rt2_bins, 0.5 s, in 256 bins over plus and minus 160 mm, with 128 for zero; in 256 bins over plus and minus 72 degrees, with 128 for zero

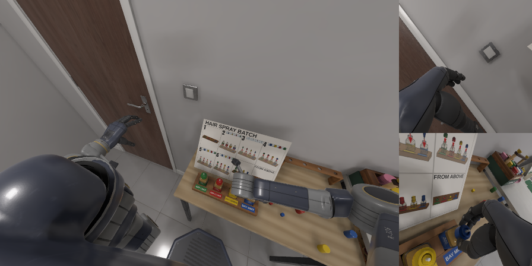R 381 -117 106, 0 0 -100, 58 -81 0, 21, tips 14 29 124, 24 65 125, 6 66 125, -10 43 56, -22 42 51. L 365 452 293, 71 1 -71, -71 -1 -71, 96, tips 15 12 123, 21 -106 124, 4 -106 125, -13 -107 122, -28 -104 102. Base. Camera 105 31 734, 62 26 -74, 39 -92 0

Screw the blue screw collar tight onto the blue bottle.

0 129 128 127 128 128 182 175 126 111 132 129 139 130 128 139 131 128 128 128 128 128 128 128 128 128 128 128 128 0 128 128 128 128 128 128 128 128 128 128 128 128 128 128 128 128 128 128
